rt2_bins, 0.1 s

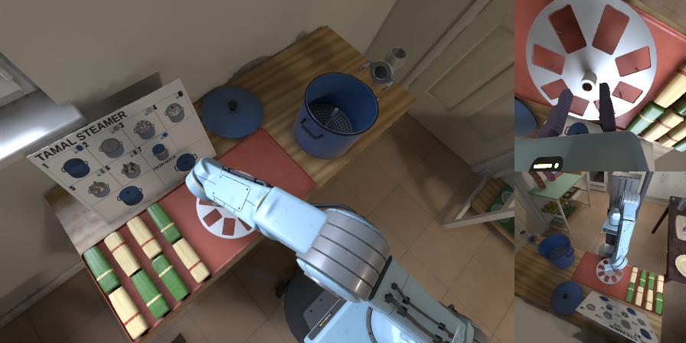R 607 143 941, -17 -12 -98, -58 82 0, 42. Base. Camera 457 237 1655, 23 -30 -93, -65 -76 8

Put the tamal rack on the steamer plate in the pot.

0 130 127 121 128 128 128 122 128 128 128
